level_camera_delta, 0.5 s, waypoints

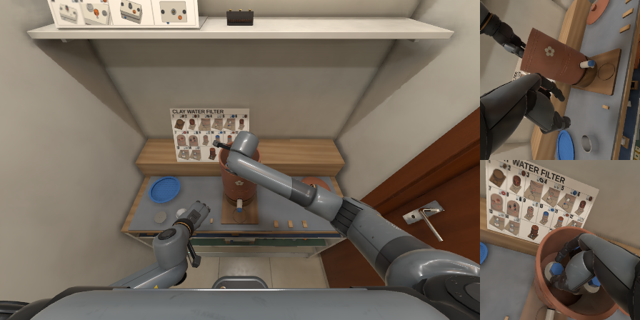R -38 546 441, -31 95 -10, 19 17 97, 17, tips 17 23 123, 26 69 125, 6 44 75, -13 40 66. L -165 623 238, -30 89 34, -58 11 -81, 20, tips 17 -21 124, 26 -72 125, 6 -44 74, -13 -40 66. Base. Head 0 50. Camera 876, 0 77 64, 100 0 0

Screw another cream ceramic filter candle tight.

R498500504500431500501t500500500i500500500m500499500r500500501 L500500500500500500501t500501500i500499500m500500500r500499499 B500500500 E501500
